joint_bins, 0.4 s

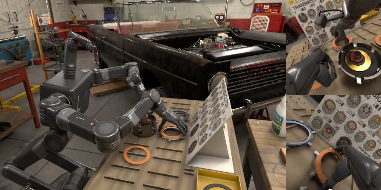R joints 95 29 -77 95 -129 83 -113, 624 -87 37, 1 3 -100, 100 -4 1, 96, tips 15 -19 120, 21 112 121, 4 113 122, -13 109 120, -28 104 102. L joints 103 40 -84 122 61 -69 82, 490 35 62, -6 -30 -95, -98 18 0, 0, tips 17 -40 106, 19 -50 107, 7 -44 68, -10 -41 60, -21 -41 55. Torso joints 148. Base. Camera 589 -1014 642, -11 91 -40, 99 11 -3

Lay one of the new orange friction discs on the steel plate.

128 126 128 127 128 128 128 255 128 128 128 128 128 128 128 128 128 128 128 128 128 128 128 128 128 128 128 128 128 128 0 128 128 128 128 128 128 128 128 128 128 128 128 128 128 128 128 128 128 128
